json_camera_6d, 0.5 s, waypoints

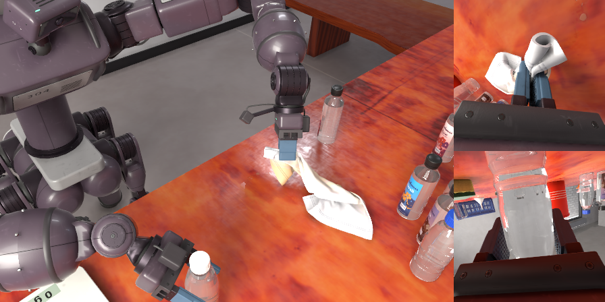R -40 233 649, 84 53 6, 34 -62 71, 55. L 143 9 905, 1 97 25, 1 -25 97, 5. Camera 697, 0 -75 -66
{"right": {"position": [-0.040, 0.233, 0.649], "rotation": [-0.415, 0.576, 0.705, 0.341, -0.619, 0.707], "gripper": 0.055}, "left": {"position": [0.143, 0.009, 0.905], "rotation": [-1.000, 0.004, 0.015, 0.014, -0.250, 0.968], "gripper": 0.005}}

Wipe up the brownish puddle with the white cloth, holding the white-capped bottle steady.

{"right": {"position": [-0.040, 0.233, 0.649], "rotation": [-0.415, 0.574, 0.706, 0.342, -0.621, 0.706], "gripper": 0.049}, "left": {"position": [0.075, 0.031, 0.958], "rotation": [-0.999, -0.035, -0.019, -0.010, -0.241, 0.970], "gripper": 0.000}}
